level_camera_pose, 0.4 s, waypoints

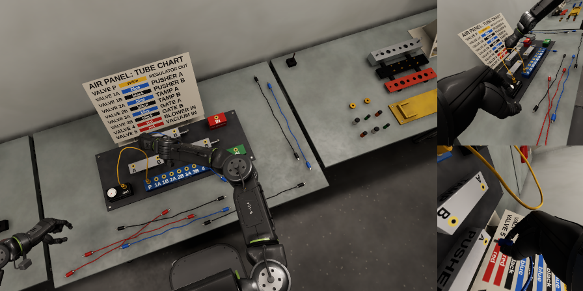R -293 1084 426, -7 77 64, -99 0 -11, 3, tips 14 28 104, 14 50 106, 6 37 53, -9 36 47, -18 35 43. L -499 951 49, 41 91 -11, -26 0 -97, 14, tips 13 -21 104, 13 -58 105, 6 -37 63, -8 -34 55, -18 -33 50. Base. Camera 1220, -1 94 35, 100 1 0
R427771356493577564401500489003t500500500i500500500m500500500r500500500l500500500 L375738262541591489474500403014t500500500i500500500m500500500r500500500l500500500 B500500500

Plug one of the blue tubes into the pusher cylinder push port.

R422779364488571569401500483000t500514495i502484494m500501500l501499500
